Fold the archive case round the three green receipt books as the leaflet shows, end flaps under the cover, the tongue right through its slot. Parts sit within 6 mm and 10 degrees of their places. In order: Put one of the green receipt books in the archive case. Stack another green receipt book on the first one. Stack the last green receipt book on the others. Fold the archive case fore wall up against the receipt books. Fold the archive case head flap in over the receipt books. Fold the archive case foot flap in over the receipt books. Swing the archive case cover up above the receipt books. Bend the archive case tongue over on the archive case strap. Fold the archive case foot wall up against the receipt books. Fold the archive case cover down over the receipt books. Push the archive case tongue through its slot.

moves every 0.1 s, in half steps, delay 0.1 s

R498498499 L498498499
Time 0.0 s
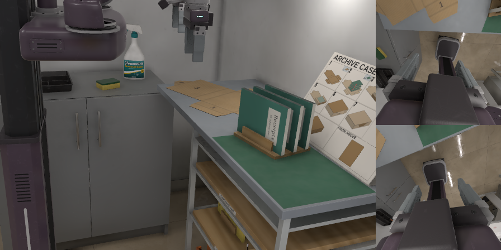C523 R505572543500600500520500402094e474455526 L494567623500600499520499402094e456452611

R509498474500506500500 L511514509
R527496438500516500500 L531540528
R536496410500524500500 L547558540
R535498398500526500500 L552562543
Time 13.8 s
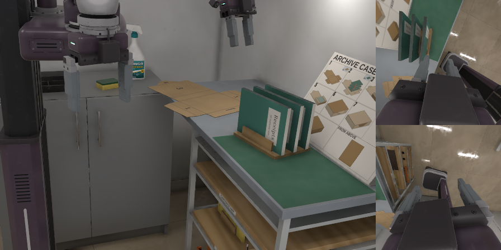C523 R459572436500600500421500438094e450456473 L540564551517594470414499449044e477468585

B537490500
B544488500
B543488500
B533490500
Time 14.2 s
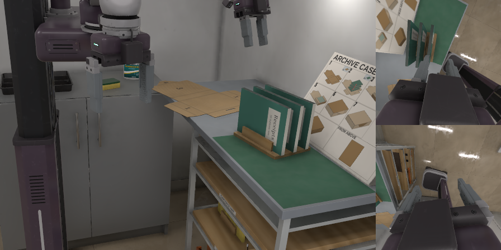C523 R472572435500600500422500438094e465456472 L553564550517594470414499449044e491469584

B517495500
hold
hold
hold
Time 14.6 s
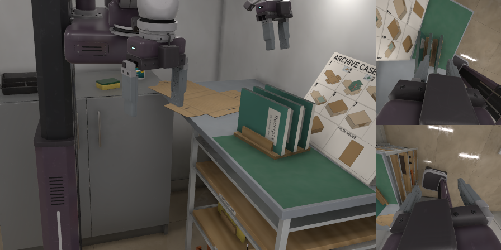C523 R483572434499600500422499438094e473455471 L564564549516594470414499449044e499468583

hold
hold
hold
hold
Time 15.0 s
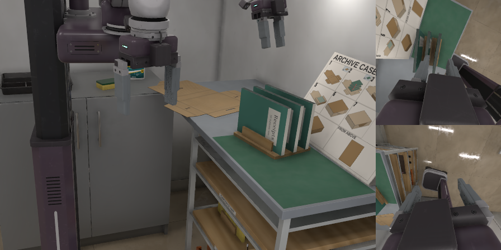C523 R482572434500600500421500438094e473456471 L563564549517594470414499449044e500469583

hold
hold
hold
R501502502 L501502502
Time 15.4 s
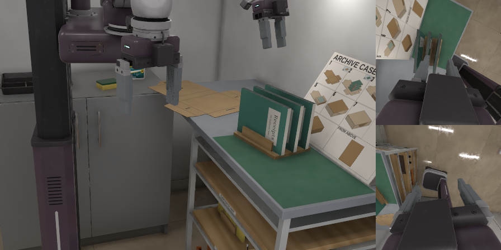C523 R482572434500600500421500438094e473456471 L563564550517594470414499449044e500468583

R501510502e500512500 L502512501e500512500
R501524502e500528500 L501526502e500528500
R499538502e500540500 L497538503e500540500
R496548501e502548493 L496546501e502546499
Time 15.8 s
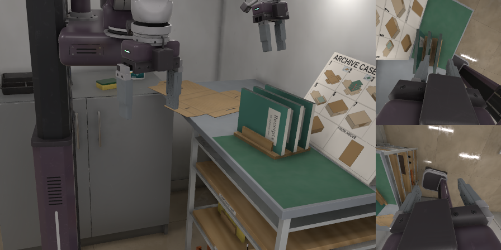C523 R482575434500600500421500438094e473459471 L563567549517594470414499449044e500471583

R496550501e502550491 L496550501e504548499
R498546501e501546496 L498548501e502546499
R499542502e500544500 L499542502e500544500
R499540502e501544502 L499540502e500542500
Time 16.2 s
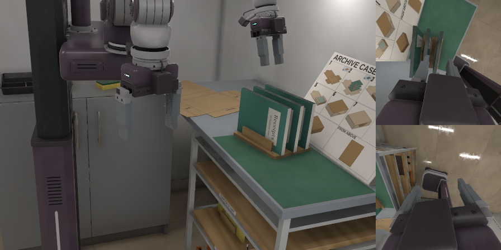C523 R482586434500600500421500438094e474469470 L563578549517594470414499449044e501481583

R499540502e500544500 L499540502e500542500
R499542502e501544498 L499542502e500544500
R499540502e500542500 L498538501e498542501
R498530501e498538507 L498530501e496538501
